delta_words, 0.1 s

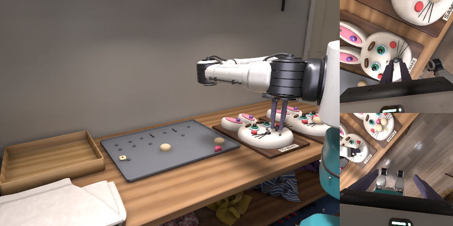R 672 147 792, 0 100 0, 90 0 -45, 128. L 423 405 972, 0 100 0, 86 0 -52, 21. Base. Camera 1238, -1 33 95, 100 3 0

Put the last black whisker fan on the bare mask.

R right 0 L down 10 close 9 B500500500
